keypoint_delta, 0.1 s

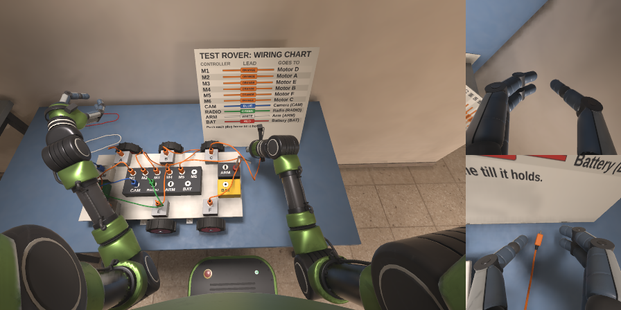R 123 771 482, 19 80 57, 97 -25 3, 50, tips 0 -34 146, 12 33 147, -12 33 146. L -443 526 497, 5 43 90, -76 -58 31, 21, tips 0 20 145, 12 -18 147, -12 -19 146. Base. Head -1 60. Camera 1647, 0 87 50, 100 0 0

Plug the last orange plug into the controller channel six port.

R499502499497501500505499500t500500500i500499500m500500500 L500500500497497501504502498t500500500i500500500m500500500 B500500500
